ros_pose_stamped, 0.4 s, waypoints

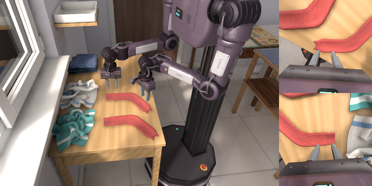R 426 -192 839, 0 0 -100, 96 -29 0, 37. L 282 -42 839, 0 0 -100, 22 -97 0, 37. Base. Camera 634 752 1577, -29 -72 -64, -93 37 0
right_pose: {position: {x: 0.4263, y: -0.1919, z: 0.8392}, orientation: {x: 0.802, y: 0.597, z: 0.000, w: 0.003}}
right_gripper: {position: 0.0370}
left_pose: {position: {x: 0.2822, y: -0.0424, z: 0.8386}, orientation: {x: 0.994, y: 0.112, z: -0.002, w: 0.001}}
left_gripper: {position: 0.0370}
base: {forward: 0.0000, left: 0.0000, turn_left: 0.000}

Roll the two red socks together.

right_pose: {position: {x: 0.4261, y: -0.1950, z: 0.8385}, orientation: {x: 0.802, y: 0.597, z: 0.002, w: 0.001}}
left_pose: {position: {x: 0.2820, y: -0.0457, z: 0.8385}, orientation: {x: 0.994, y: 0.112, z: -0.001, w: -0.001}}
base: {forward: -0.0002, left: -0.0012, turn_left: -0.001}
